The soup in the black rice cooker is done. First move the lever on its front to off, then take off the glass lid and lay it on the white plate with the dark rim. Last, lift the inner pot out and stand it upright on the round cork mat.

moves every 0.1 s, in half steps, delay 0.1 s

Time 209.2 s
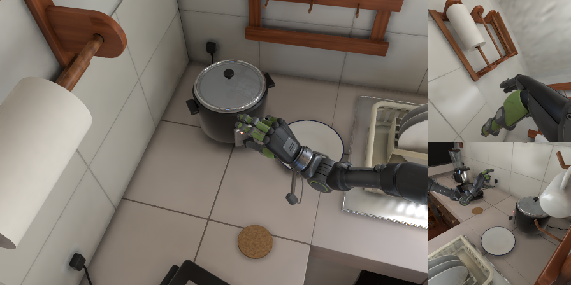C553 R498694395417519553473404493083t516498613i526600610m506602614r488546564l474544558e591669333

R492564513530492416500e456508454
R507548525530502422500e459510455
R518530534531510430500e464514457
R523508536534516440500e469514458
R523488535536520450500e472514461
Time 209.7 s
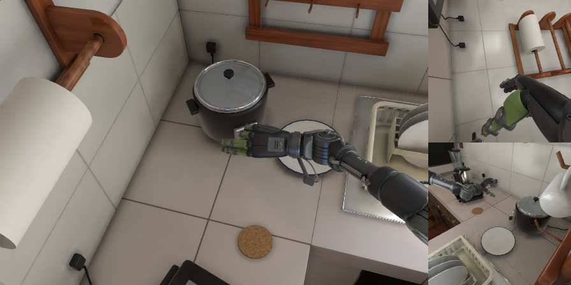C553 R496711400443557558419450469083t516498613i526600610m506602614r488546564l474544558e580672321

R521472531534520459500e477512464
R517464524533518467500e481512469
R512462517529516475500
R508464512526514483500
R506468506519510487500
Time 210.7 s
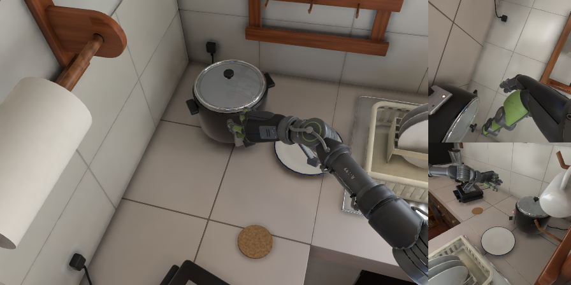C553 R503700411482544588402500480083t516498613i526600610m506602614r488546564l474544558e573676310

hold
R501506497
R500520500
R498544507
R496566512
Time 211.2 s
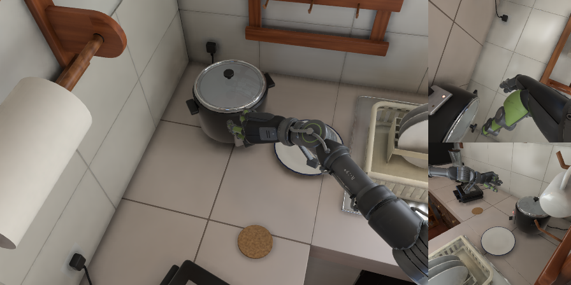C553 R503702411482543588402500480083t516498613i526600610m506602614r488546564l474544558e573676310

R494586515
R494596515
R494596515
R494590515
R496572512
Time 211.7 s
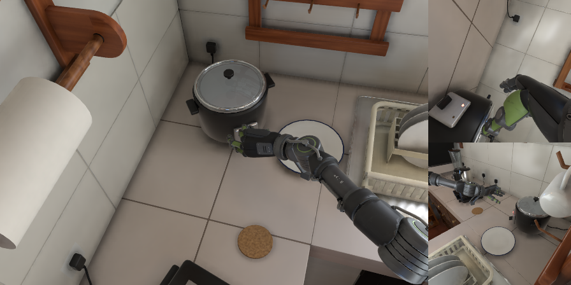C553 R501724415482544588402500480083t516498613i526600610m506602614r488546564l474544558e569683315

R498548507500500500500
R501524502
hold
hold
hold
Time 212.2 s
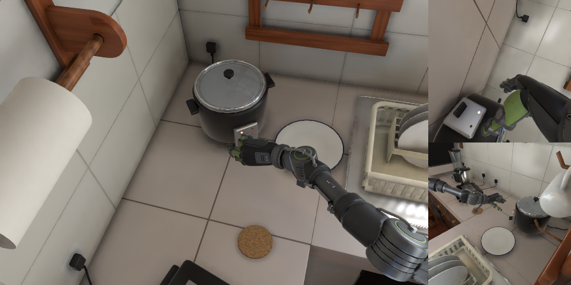C553 R500736418482544588402500480083t516498613i526600610m506602614r488546564l474544558e566690318

hold
hold
R502496495
hold
R501496496
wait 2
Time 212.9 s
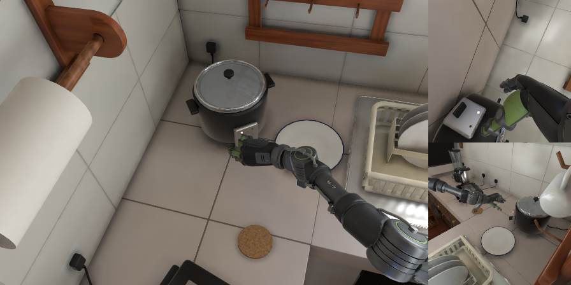C553 R500736417482544588402500480083t516498613i526600610m506602614r488546564l474544558e566690318

R498510501
R496524506
R490544514
R488562519
R484574522
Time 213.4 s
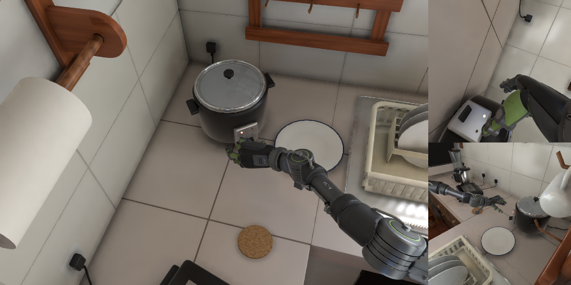C553 R498743419482544588402500480083t516498613i526600610m506602614r488546564l474544558e565694321

R483576523
R483572523
R484564522
R484544527
R485520531
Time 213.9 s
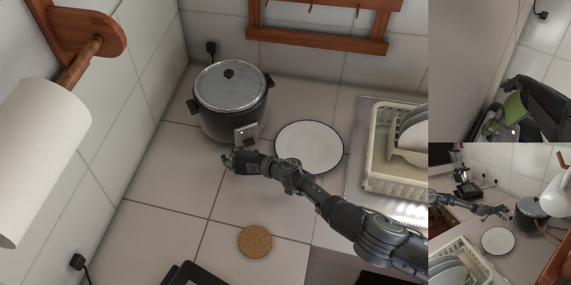C553 R493763427482544588402500480083t516498613i526600610m506602614r488546564l474544558e567713334

R491496524
R498480513
R499474503
R502476499
R513482502
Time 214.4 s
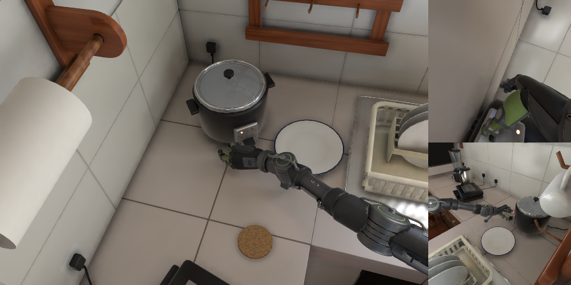C553 R492760431482544588402500480083t517498613i526600610m506602614r488546564l474544558e571716340

R525490506
R539496510504496501500
R544490512509490501500
R539480514516484503500
R528472514519480506500
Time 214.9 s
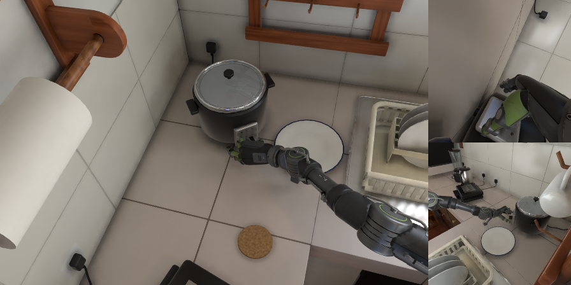C553 R499758434477540589403500475083t516498613i526600610m506602614r488546564l474544558e570712338

R513476519515486506500
R498482526507492502500
R490488527
R493490523503500501500
R498492511
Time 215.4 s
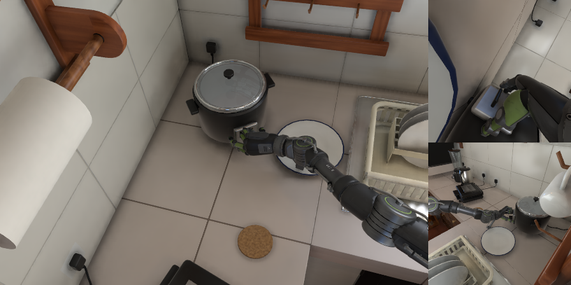C553 R500753440468532589406500466083t516498613i526600610m506602614r488546564l474544558e575715344

hold
hold
hold
Rt500503500i500498501m500497500
R501498497t500505500i500496501m500495500
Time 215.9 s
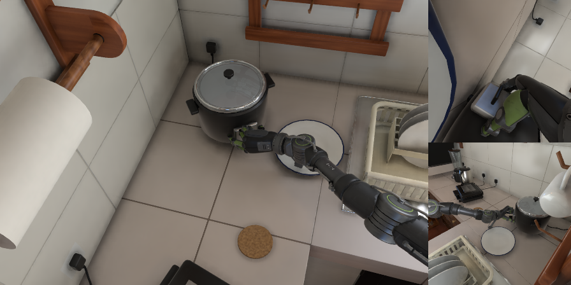C553 R500753442468531590406500466083t516498613i526600610m506602614r488546564l474544558e577717347

Rt500505500m500495500
Rt500504500i500501500m500495500
Rt499500500m500495500
Rm500495500
Rm500494500
Rm500494500
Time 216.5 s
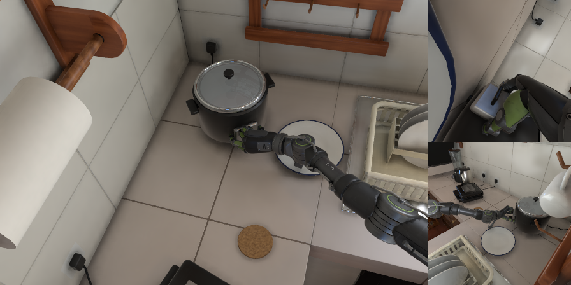C553 R500753441468531589406500466080t516500613i526599610m507595614r488546564l474544558e577718347

Rt501508501i500497501m500496501
Rt501523501i499491503m500490501r500500498l500500498
Rt502536497i499485503m500483500l501500498
Rt502538495i499484503m499479499r500500497l501500498
R500498500m499479499l501500498
Ri499484503m499478499r500500498
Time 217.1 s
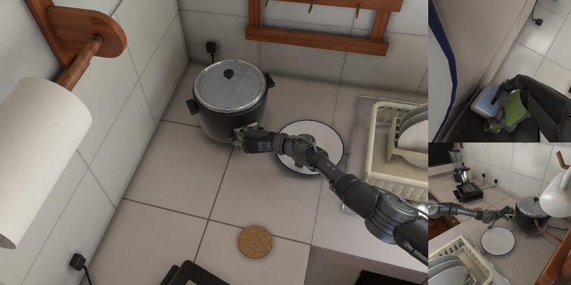C553 R500753441467531589406500466075t516504614i526596611m507595614r488546561l475544556e578718347

Rt503537495m499479499r500500498l500500498
Rr500500498l500500498
hold
Rt503538495m499480499r500500498l500500498
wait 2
Rr500500498l500500499
R508498497
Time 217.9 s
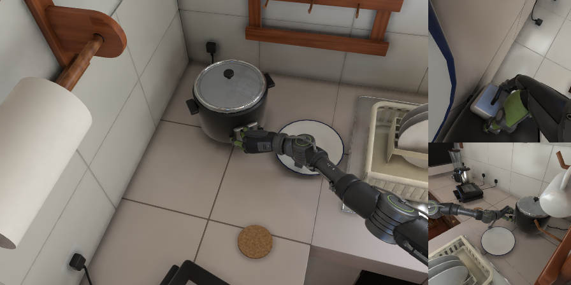C553 R500753441467531589406500466075t516504614i526596611m507594614r488546558l475544552e578718347

R514498493
R523498488
R532496483
R539496478e474468469
R538496476e476474466
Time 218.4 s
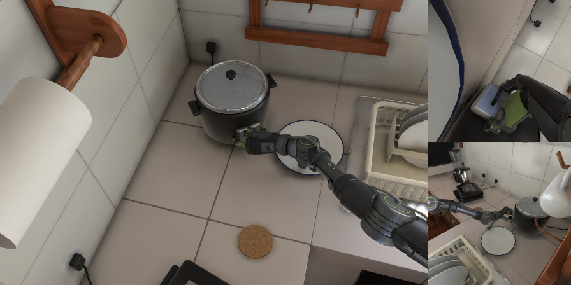C553 R503753440466531589406499465075t514504614i525596611m507594614r488546556l475544552e574712343

R538496476
R536496477
R530496481
R522496484
R515496488
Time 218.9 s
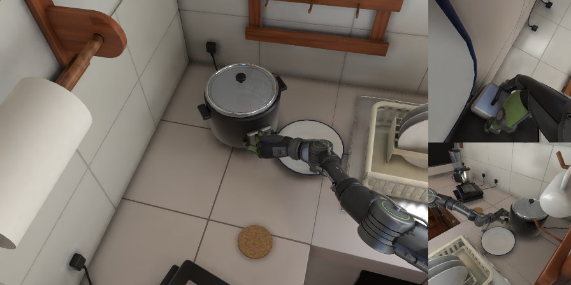C553 R510753436466531589406499465075t514504614i525596611m507594614r488546556l475544552e570706337

hold
Rt505537495r500501499l500501500
hold
Rt504529498i500489502m500484500
R506496492t501510500i500496501m500495500
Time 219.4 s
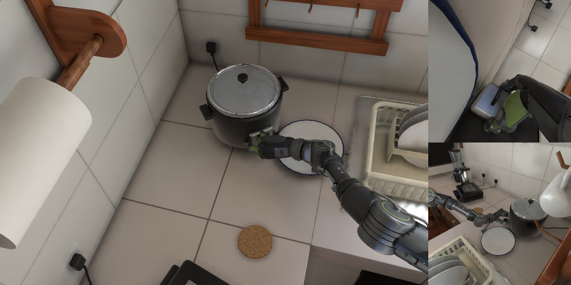C553 R511753435467531589406499465075t515504614i525596611m507595614r488547556l474545551e570706336

R502496495t500499500i500501500m500501500r500499501l500499500
R501496496t500499500m500501500
R498496494t500499500i500502499m500502500
R501494485t500498500i500502499m500502500
R507490472t500498500i500503499m500503500
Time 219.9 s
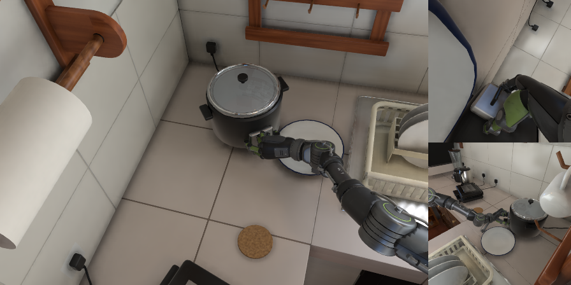C553 R512753435468531590406500466079t515502613i526598611m507597614r488546556l474544551e569706336

R513480457i500505498
R516468448i500504498m500503500r500500501l500500501
R517452445t501499500m500503500r500500503
R517442452i500502499r500499503l500500503
R515448463t501499500r500500505
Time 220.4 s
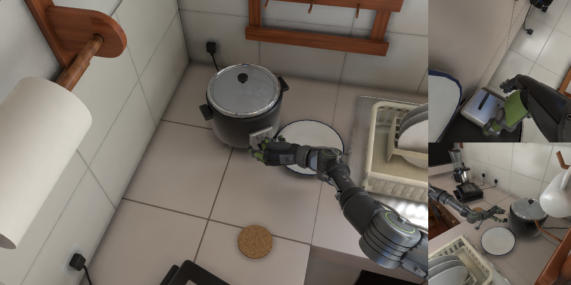C553 R515745423468530590406500466083t515499613i525598610m507602614r488546558l474544552e566694323

R510464475t501499500l500500504
R504482488r500501503l500500504
Rr500501502
hold
R501496497
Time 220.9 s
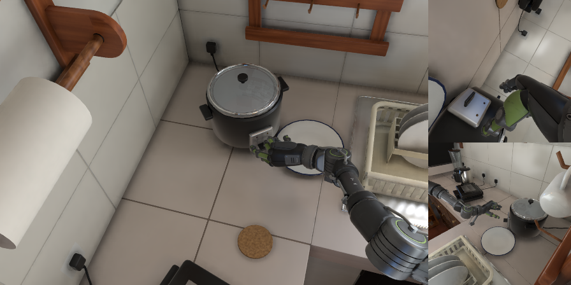C553 R517739419468531590406500466083t516498613i525598611m507602614r488546563l474544557e566691319

hold
R501488496e497494499
R501472497e497478499
R501456497e500460500
R503446497e502452499
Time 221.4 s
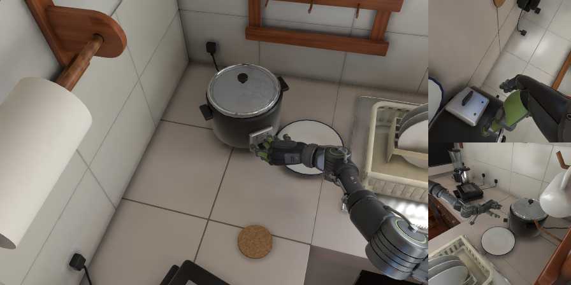C553 R516737419468531590406500466083t516498613i525598611m507602614r488547563l474544558e566689319

R503444497e502452499
R501450497e500456500
R499456498e501458502
R501464497e499464503
R501478497e497474503
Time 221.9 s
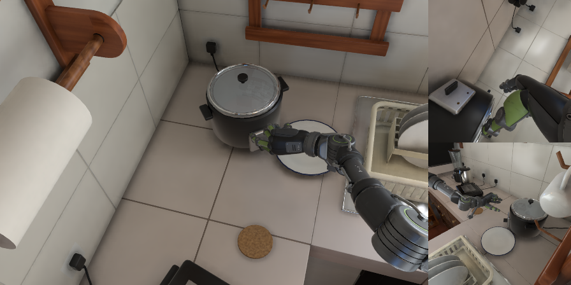C553 R517724419468531590406500466083t516498613i525598611m507602614r488547563l474544558e566676319

Re499490503
hold
hold
hold
hold
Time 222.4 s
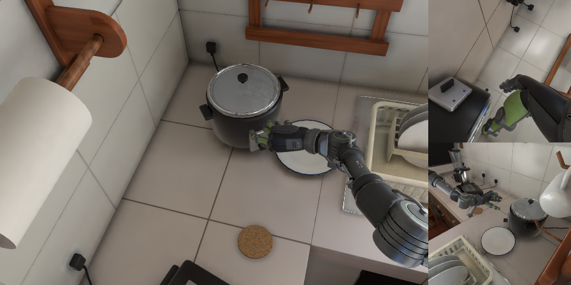C553 R517722419468531590406500466083t516498613i525598611m507602614r488547563l474544558e566673319

Rt508504501i501505498m500501500
Rt533522500i501512495m500510497r499499508l500500502
Rt551548487i502525486m499518493r498513532l499501515
Rt544568469i503530479m499530484r495551541l491524533
Rt512574458i502521483m498528481r495579520l485558524
Rt487555466i501509491m499517486r495573492l485563506
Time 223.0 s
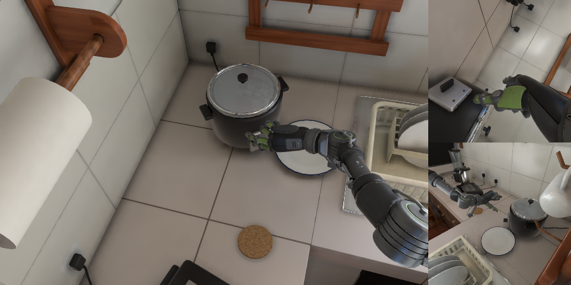C553 R517721419468531590406500466058t573551595i528624595m506627604r485573605l472554584e566673319

Ri500503496m499507492
Ri500504495m500504495r499515488l498517489
Rt493504498m500503497l500507494
Rr500502498l500505495e512480511
Re531456527
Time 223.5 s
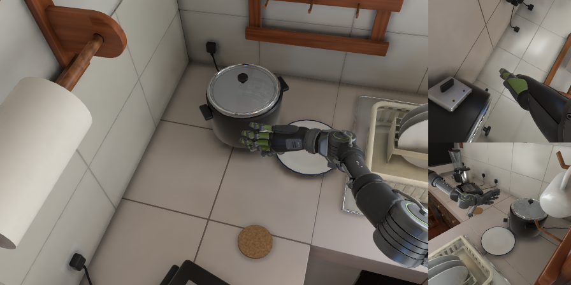C553 R517721419468531590406500466025t555593569i528628591m505640591r481632588l459610580e566673319

Re545446539
R503498497e553448543
Re556454546
Re562462551
Re566470551
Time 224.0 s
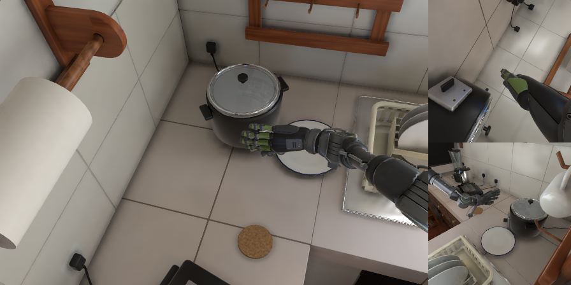C553 R517722420468530590406500467024t553594569i528629590m505641591r481633587l459613577e577661328

Re569480552
Re569488552
Ri501500500e569498552
R501494497501500497500e554500539
R508488497508504493500i500500499e519492506
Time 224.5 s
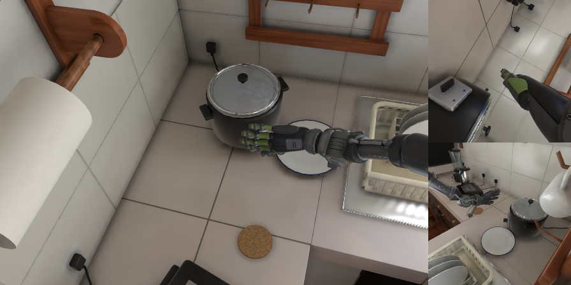C553 R517721420468530590406500467024t553594569i528629591m505641591r481633587l459613577e597657343

R516482497516508490500
R522476497523514486500i500500499
R528472501528516482500i500504495
R528470503530518481500
R528470503530518481500
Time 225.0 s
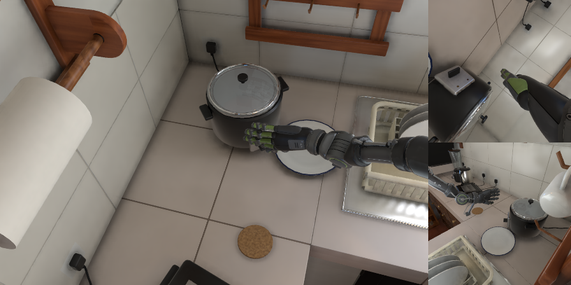C553 R521717420479519596404514476023t553594569i528627592m505641591r481633587l459613577e591652335

R528470503528518482500
R528470503528518482500
R528472503530518481500i501500500
R528470503530516481500
R528470503530516481500
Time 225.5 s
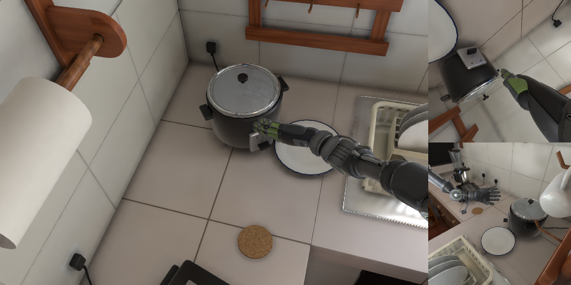C553 R529709422495496600406534497024t553594569i528629590m505641591r481633587l459613577e579654319

R528470503530518483500i500500499
R528472503528518484500e465534461
R527472504528518482500e476528474
R527472504530516481500i500504495e481524483
R523474507529514479500e485524493
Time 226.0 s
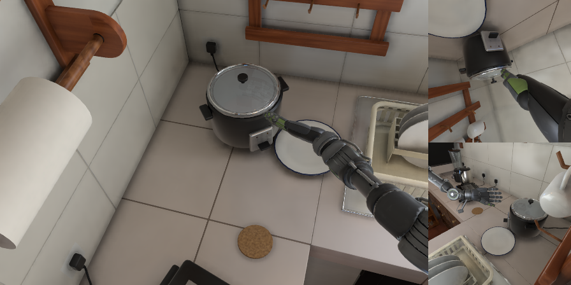C553 R537701423507470595414547521023t553594569i528627593m505641591r481633587l459613577e570661308

R514478510529512479500e486524503
R503482514528508478500e488524515
R492488520528504476500e488526525
R481492526527500474500e484536529
R469496528524496473500e483544531
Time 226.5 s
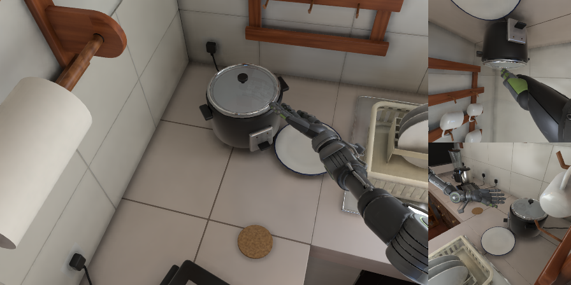C553 R539695427507445583427554542024t553594569i528629590m505641591r481633587l459613577e567667310

R462500530524494473500e486548534
R458500531524492471500e492546543
R459502533522492471500
R459500533522492471500i500500499
R461500533522492471500e502552542
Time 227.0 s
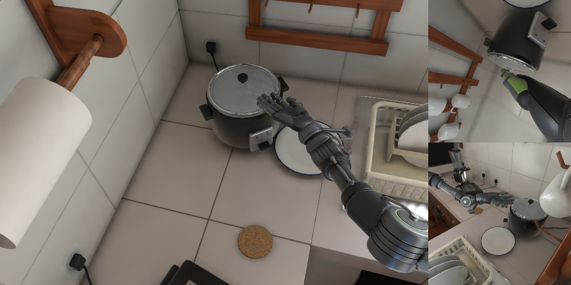C553 R527695436485428568441561552024t553594569i528629590m505641591r481633587l459613577e564682322

R458500531521490469500e507550544
R461500528520492472500i500504495
R468500524517494477500
R479500518511494483500
R490498508506496492500
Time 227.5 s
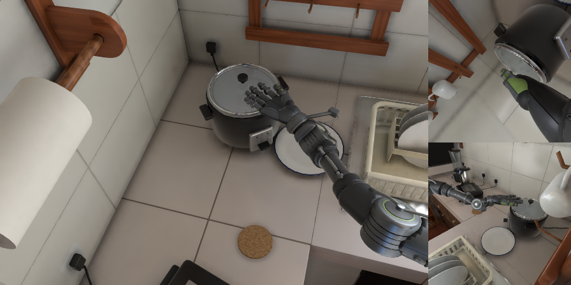C553 R516696444463423552452564560024t553594569i528629590m505641591r481633587l459613577e567692332

Ri501500500
hold
hold
R497502503i500500499
R494508508
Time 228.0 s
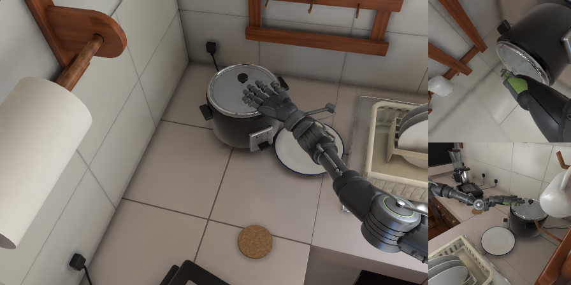C553 R515696445461423551453564561024t553594569i529628591m505641591r481633587l459613577e567693334

R492514513
R488514515i500504495
R488508515
R488502515
R489498512
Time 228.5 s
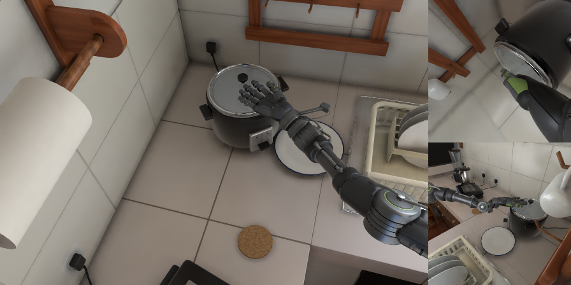C553 R512699449461423551453564561024t553594569i528628591m505641591r481633587l459613577e571698339

R491498511
Rm500500499
R500496500
R501492497i500503496
R501488497
